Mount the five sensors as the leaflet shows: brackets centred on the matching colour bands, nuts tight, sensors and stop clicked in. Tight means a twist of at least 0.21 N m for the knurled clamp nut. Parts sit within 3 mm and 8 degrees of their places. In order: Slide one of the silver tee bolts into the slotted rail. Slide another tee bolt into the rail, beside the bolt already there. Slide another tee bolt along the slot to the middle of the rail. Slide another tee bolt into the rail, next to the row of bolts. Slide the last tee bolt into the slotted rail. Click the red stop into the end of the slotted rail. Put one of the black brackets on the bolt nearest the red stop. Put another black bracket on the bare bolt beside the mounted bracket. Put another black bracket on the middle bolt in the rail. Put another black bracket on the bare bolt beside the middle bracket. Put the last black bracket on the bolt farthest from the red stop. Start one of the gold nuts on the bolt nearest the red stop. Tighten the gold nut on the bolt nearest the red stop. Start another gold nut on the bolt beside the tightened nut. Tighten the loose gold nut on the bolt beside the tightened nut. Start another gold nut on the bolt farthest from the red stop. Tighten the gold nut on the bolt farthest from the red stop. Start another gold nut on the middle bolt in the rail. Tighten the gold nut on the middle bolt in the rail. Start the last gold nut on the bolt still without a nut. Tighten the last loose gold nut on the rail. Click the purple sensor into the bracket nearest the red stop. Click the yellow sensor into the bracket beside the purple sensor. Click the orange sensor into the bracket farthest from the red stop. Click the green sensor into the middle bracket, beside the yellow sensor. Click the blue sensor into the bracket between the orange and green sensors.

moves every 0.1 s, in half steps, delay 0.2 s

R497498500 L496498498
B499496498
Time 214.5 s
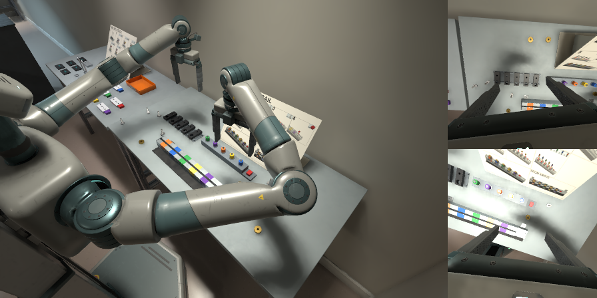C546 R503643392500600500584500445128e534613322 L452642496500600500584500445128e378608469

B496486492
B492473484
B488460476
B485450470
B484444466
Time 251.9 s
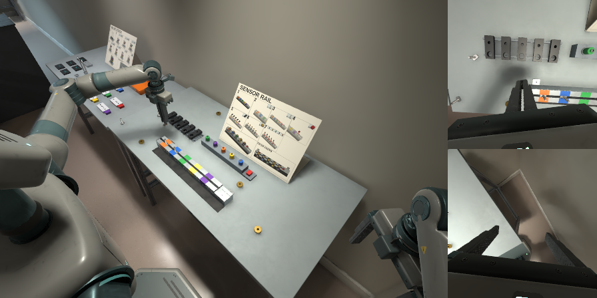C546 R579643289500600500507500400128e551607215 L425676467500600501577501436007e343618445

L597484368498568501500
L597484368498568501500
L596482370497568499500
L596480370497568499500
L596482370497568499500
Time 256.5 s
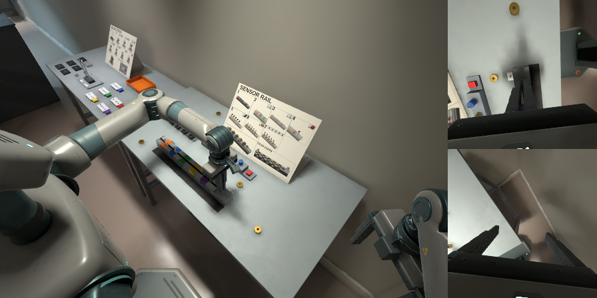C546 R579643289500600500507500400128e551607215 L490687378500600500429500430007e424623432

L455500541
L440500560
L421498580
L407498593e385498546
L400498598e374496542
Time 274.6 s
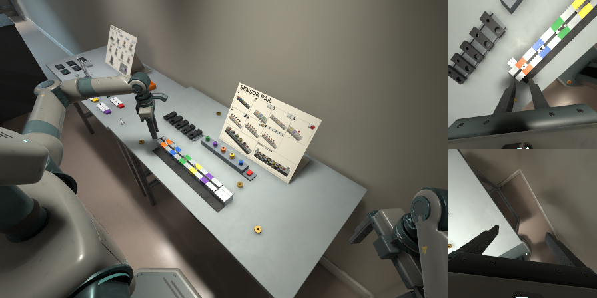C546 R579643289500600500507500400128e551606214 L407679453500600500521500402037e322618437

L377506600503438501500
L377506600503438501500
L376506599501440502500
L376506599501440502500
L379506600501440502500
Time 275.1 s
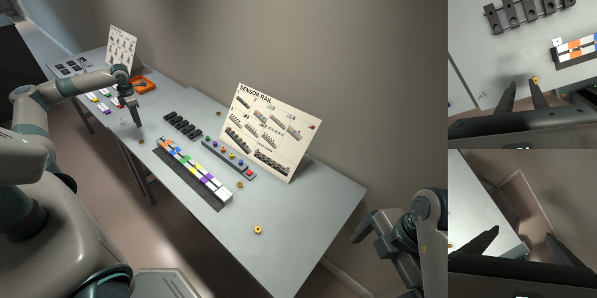C546 R578643289500600500507500400128e551606214 L380681476500600499564499423037e308618429

L385508599503442501500
L398510588503448501500
Re500500504 L420510569503458501500e510496506
L454512539503476501500
L482510518503490501500
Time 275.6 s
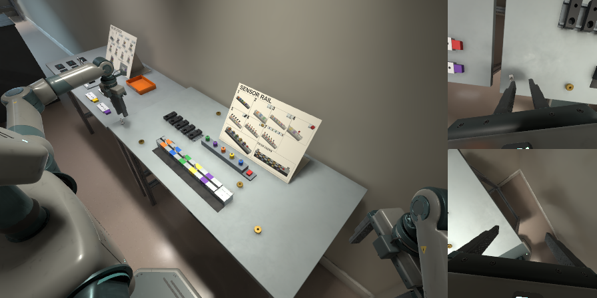C546 R578643289500600500507500400128e551606214 L354683498501600499591499458037e306618428

L498508501
L501502497
hold
hold
hold
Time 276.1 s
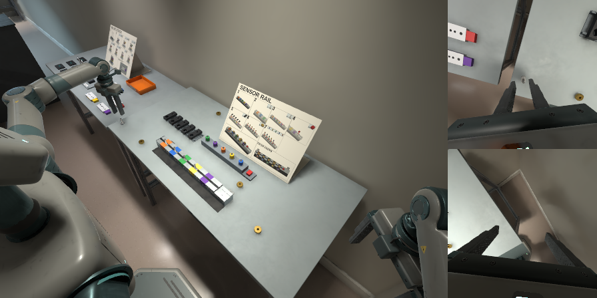C546 R578643289500600500507500400128e551606214 L350685501500600500594500465037e306618428

hold
hold
L503496496
hold
hold
L501498497
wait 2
L501512497500510500500
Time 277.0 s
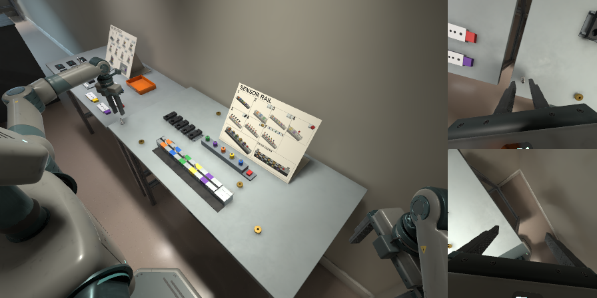C546 R578643289500600500507500400128e551606214 L351685501500600500594500465037e306618428

L501526497500518500500
L503546496500522500500
L503554496500518500500
L501546497
L498530496
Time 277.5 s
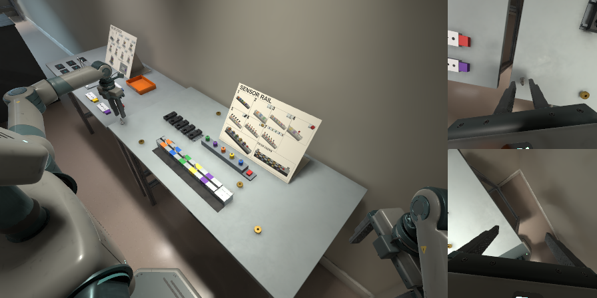C546 R578643289500600500507500400128e551606214 L351692501500600500589500455037e307619428

L498512496502502499500
hold
hold
hold
L499498498500500500464
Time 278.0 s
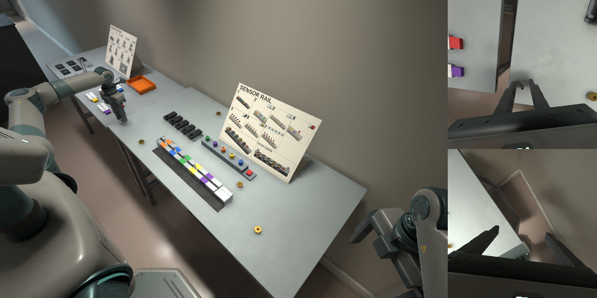C546 R578643289500600500507500400128e551606214 L351696501500600500588500453037e306620428

hold
hold
hold
hold
hold
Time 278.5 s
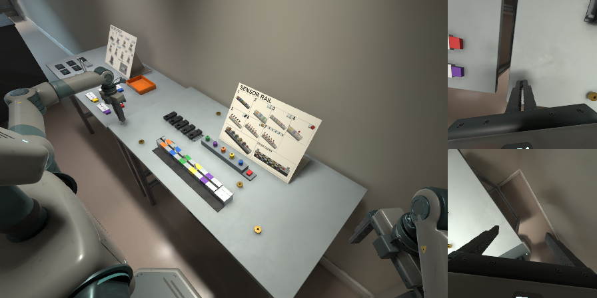C546 R578643289500600500507500400128e551606214 L351696501500600500588500453007e306620428

L499476498
L499450498
L501414497
L509392491500502500500
L537398467499514503500
L568420439499526503500
L598454413499538503500
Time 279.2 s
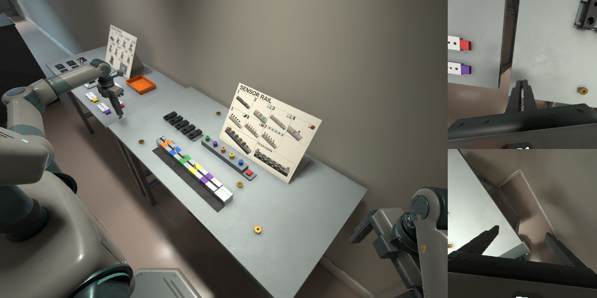C546 R578643289500600500507500400128e551606214 L352681500501600500588500452007e306617428

L614478399499542498500
L619494391497544499500
L620498390497546499500e530496517
Re501498502 L620500390497546499500e539494526
L619500388497546499500e549494528
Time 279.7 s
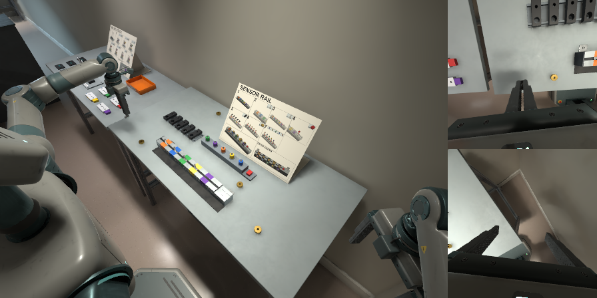C546 R578643289500600500507500400128e551605214 L375673480499600501570501428007e308617429

L621502387497546499500
L624500388497546499500
L624502388497546499500
L622500389497546499500
L620500390497546499500e606498542
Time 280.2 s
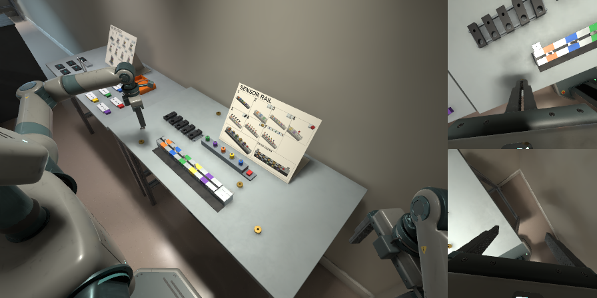C546 R579643289500600500507500400128e551606214 L402673456499600501540501409007e322616437

L619500391497546499500e621492540
L619500392497546499500
L619500392497546499500
L619498392499546498500
L619498391499546498500
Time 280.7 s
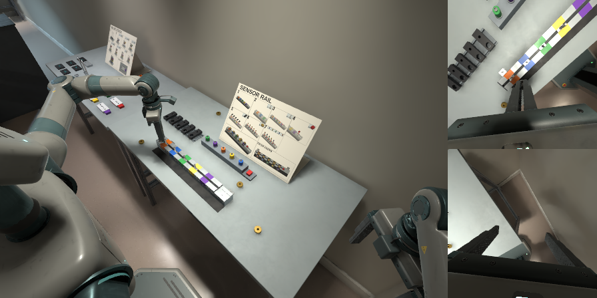C546 R579643289500600500507500400128e551606214 L429674432499600500506501400007e350615446

L617498391499546498500e658496502
L618498393499546498500e662496492
Re503500505 L618498393499544498500e661494479
L619500392499544498500e659500471
L618502393499544498500e656502459
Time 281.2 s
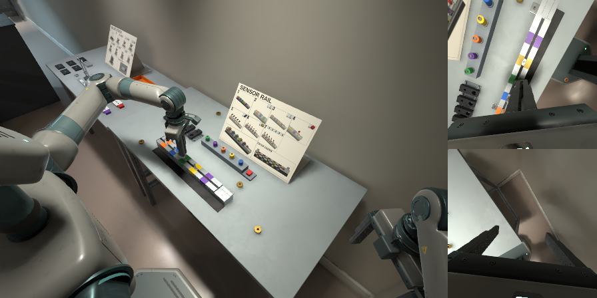C546 R579643289500600500507500400128e551605214 L457673408499600501470500405007e386614446

L618496395499546498500e654496447
L617500396499546498500
L610504401499542498500
L583530423499532498500
L551554449499522498500
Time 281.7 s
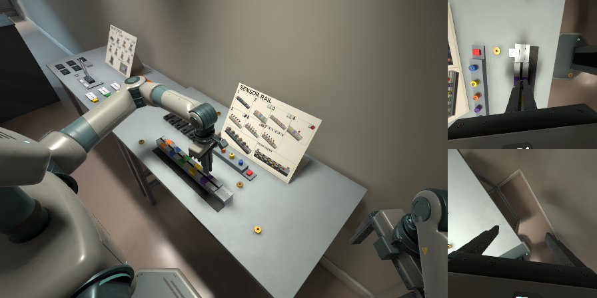C546 R579643289500600500507500400128e551606214 L484674384499600500439499421007e420614434

L523556478
L506538493
L500518500
hold
hold
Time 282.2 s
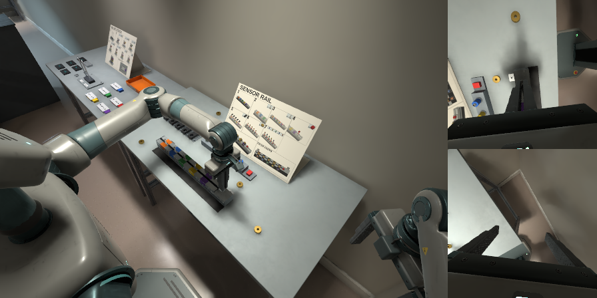C546 R579643289500600500507500400128e551606214 L494683375499600500429499430007e428620429

hold
hold
hold
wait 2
L496498500
L495498503
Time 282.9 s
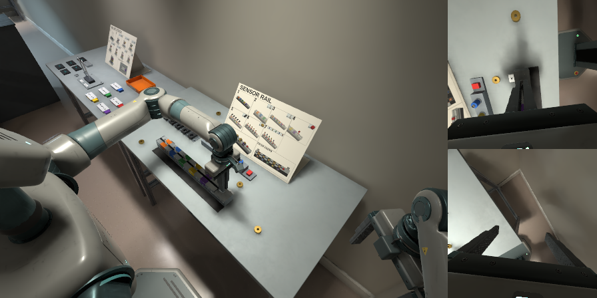C546 R579643289500600500507500400128e551606214 L494684375499600500429499430007e428620429

L493498503
hold
hold
hold
L496506500
L495514503
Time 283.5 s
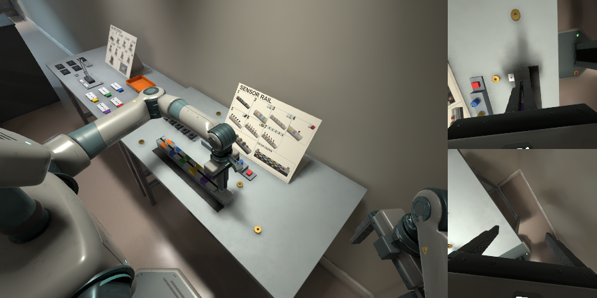C546 R579643289500600500507500400128e551606214 L493684376499600500429499430007e428620430

L493518503
L495516504
L495512503501500497500
L496508502
hold
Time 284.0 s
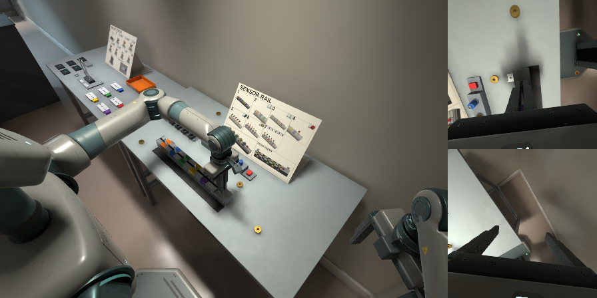C546 R579643289500600500507500400128e551606214 L493687377500600500429500430007e427623430

L497504499
hold
hold
L490500507
L483498515
L474498525
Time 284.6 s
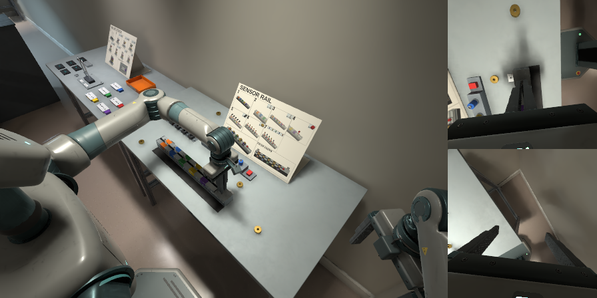C546 R579643289500600500507500400128e551606214 L492687377500600500429500430007e426623431

L472498529
L466498532
L460498537
L448498549e439492531
L441498557e430492533
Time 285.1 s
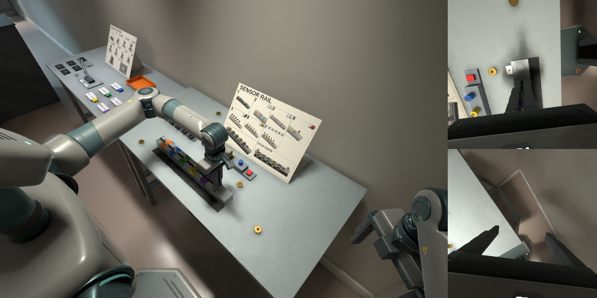C546 R579643289500600500507500400128e551606214 L486687383500600500429500430007e418623435

L450498548e443498525
L466498532e463500515
Le488500503
Re502502504 L494496505501500502500
hold
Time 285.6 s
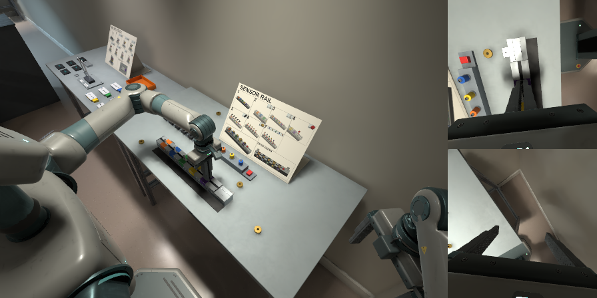C546 R579643289500600500507500400128e551605214 L477687392500600500429500430007e407622440

L496494500
hold
hold
hold
hold
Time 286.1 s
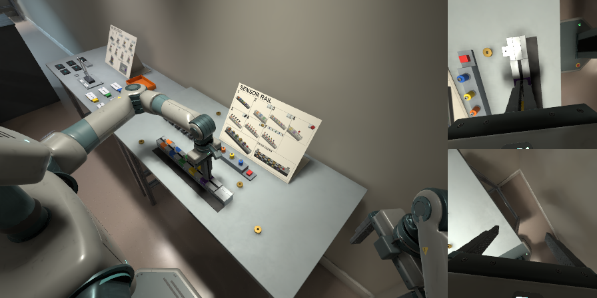C546 R579643289500600500507500400128e551606214 L477687392500600500429500430007e407622440

L497498499500500500500
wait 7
L498498501500500500518
hold
hold
hold
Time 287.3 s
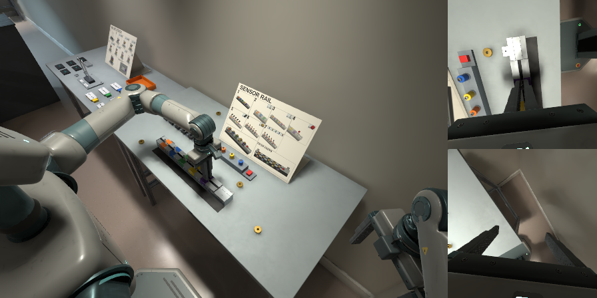C546 R579643289500600500507500400128e551606214 L477687392500600500429500430024e407622440

L496494500
L497476499
L507458501500500500516
L545454512
L590466526
L625486536
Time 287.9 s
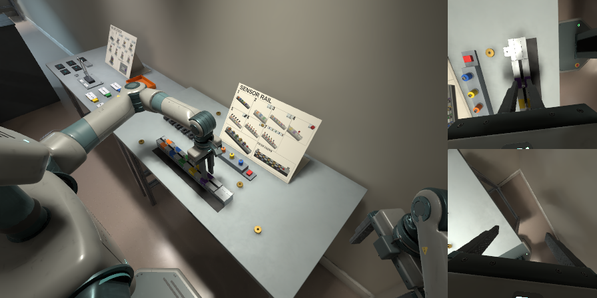C546 R579643289500600500507500400128e551606214 L480682393500600500429500430040e409619440

L641502540
L643510540
L637516541e602500434
L616526535
L588534527
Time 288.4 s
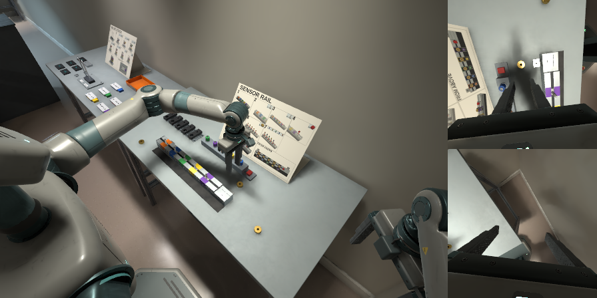C546 R579643289500600500507500400128e551606214 L510681401498600499429498430041e430619428

L550534516
L520526508
hold
hold
hold
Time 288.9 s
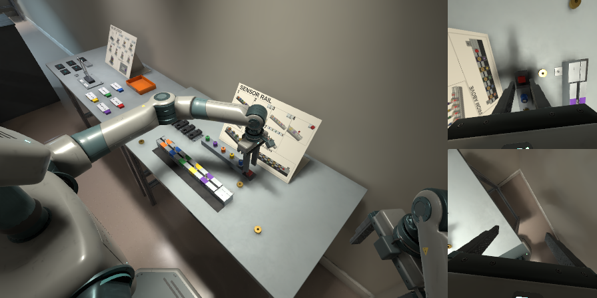C546 R579643289500600500507500400128e551606214 L522688405499600500429499430041e438621421

hold
hold
hold
Re502510510 L497500499
L497510499
L498524501
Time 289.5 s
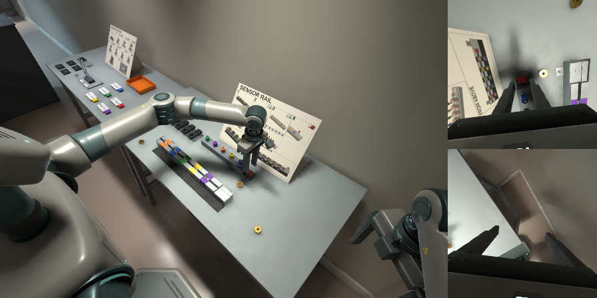C546 R579643289500600500507500400128e551606214 L522688405500600500429500430041e438622422

L498538501
L498550501
L497544499
L497528499
L497512499
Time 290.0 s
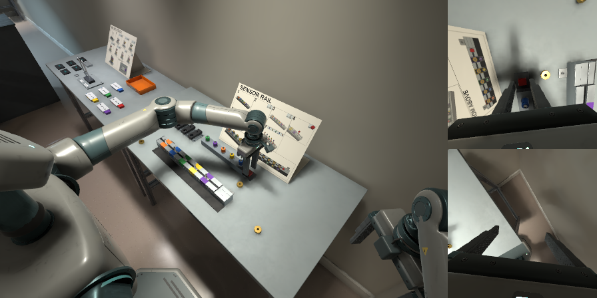C546 R579643289500600500507500400128e551607215 L522695405499600500429500430041e439628421

hold
hold
hold
L496498502500500500460
hold
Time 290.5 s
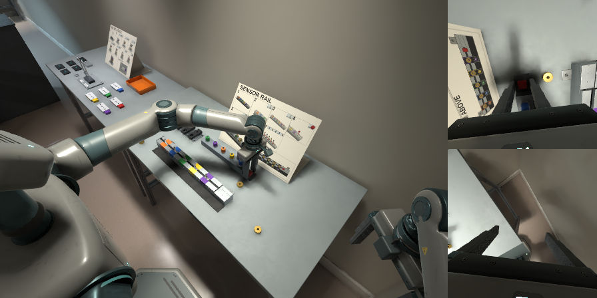C546 R579643289500600500507500400128e551607215 L522698405500600500429500430041e438629421

hold
L497498499
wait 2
L497476499
L496450497e502470499
L488412493e496446506
L469394481
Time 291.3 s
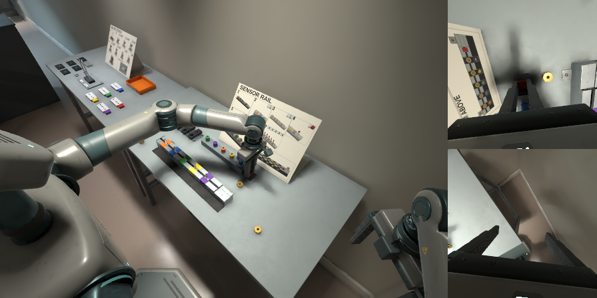C546 R579643289500600500507500400128e551607215 L522696405499600500429500430023e438627421

L430416460
L393452438
L365488425
L358504419
L370514427e441516535
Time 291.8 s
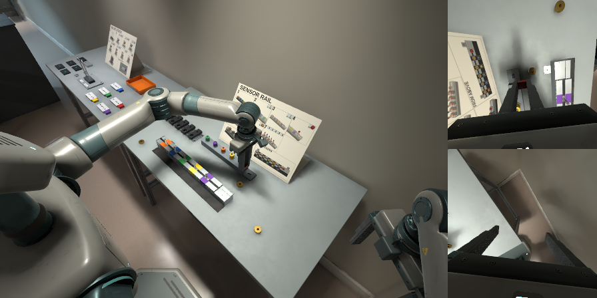C546 R579643289500600500507500400128e551608215 L510680397501600501429501430023e428619429

L390520437e457516525
L428524461e472514516
L462526480
L488516494498500501500
hold
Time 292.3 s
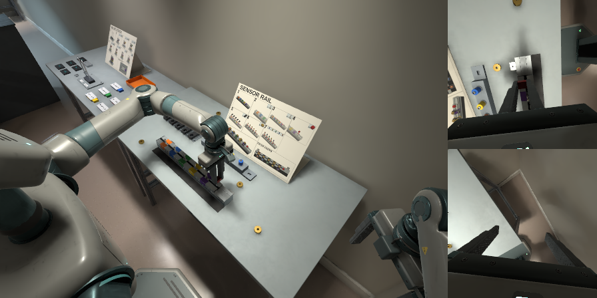C546 R579643289500600500507500400128e551606214 L486684384500600501429501430023e418622435

L497500499
hold
hold
hold
hold
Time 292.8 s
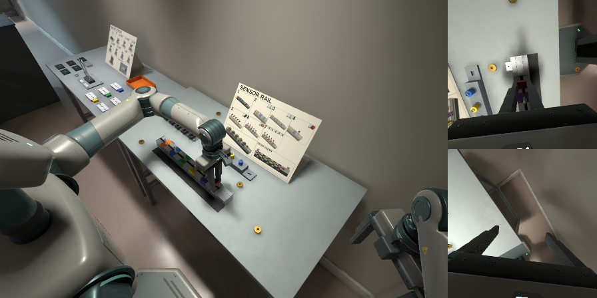C546 R579643289500600500507500400128e551606214 L485685383500600500429500430023e418622435

L497502499
L497506499
L497510499
L498510501
L498508501
L497506499
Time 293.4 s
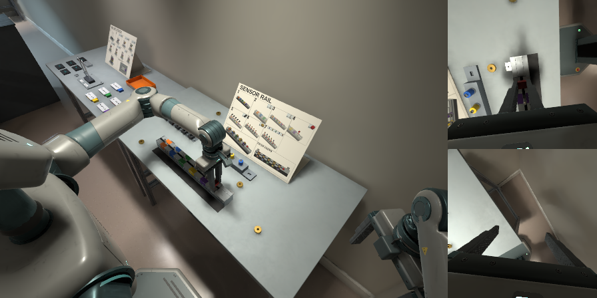C546 R579643289500600500507500400128e551606214 L486687383500600500429500430023e418623435

L496508500
L496510500
L496512500
L497514499
L497514499
